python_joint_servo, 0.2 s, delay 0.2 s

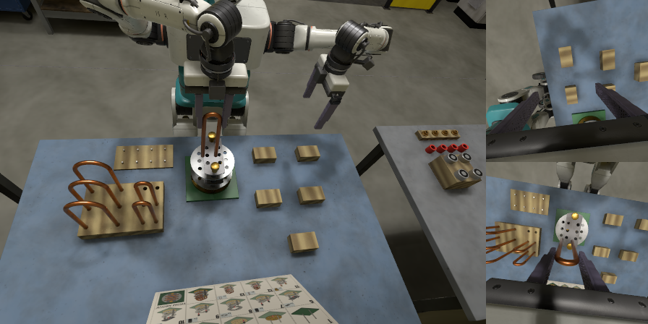R joints 134 8 -108 66 134 -99 52, 460 -35 361, 0 -1 -100, -4 100 -1, 51. L joints 130 69 -96 119 118 -109 -34, 330 309 280, 0 0 -100, 100 4 0, 128. Torso joints 326. Base. Camera 898 -77 872, -52 18 -84, 11 98 15
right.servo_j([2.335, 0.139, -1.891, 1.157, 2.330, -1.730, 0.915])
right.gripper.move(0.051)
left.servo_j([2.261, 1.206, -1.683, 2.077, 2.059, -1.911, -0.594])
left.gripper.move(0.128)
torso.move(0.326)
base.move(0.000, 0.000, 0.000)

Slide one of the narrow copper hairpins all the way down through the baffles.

right.servo_j([2.301, 0.130, -1.893, 1.225, 2.313, -1.652, 0.967])
right.gripper.move(0.040)
left.servo_j([2.261, 1.209, -1.683, 2.077, 2.060, -1.911, -0.595])
